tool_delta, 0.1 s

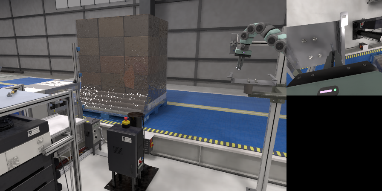R 769 157 1537, -4 98 20, -93 -11 35, 7. Base. Camera 1661, 0 24 97, 100 0 0

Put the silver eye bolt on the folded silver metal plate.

R504497503501501502493 B500500500
